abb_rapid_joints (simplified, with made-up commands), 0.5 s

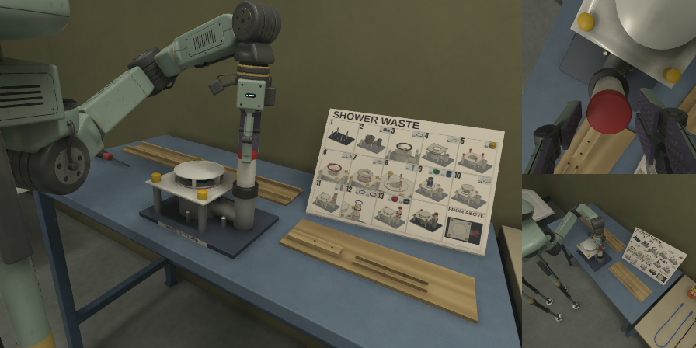R joints -19 112 62 111 58 106 137, 502 -261 1053, -1 1 -100, 87 50 0, 54. Torso joints 619. Base. Camera -26 -599 1252, 81 46 -37, 52 -85 7
MoveAbsJ [-18.9,111.6,62.3,111.5,58.1,106.0,137.5], v10, fine, tool0;
g_MoveTo 53.6;
Set_torso [618.8];
Set_base [0.0,0.0,0.0];

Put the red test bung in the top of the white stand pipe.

MoveAbsJ [-14.8,114.9,60.6,106.4,55.7,108.9,138.3], v100, fine, tool0;
g_MoveTo 69.9;
Set_base [0.0,-0.1,0.0];
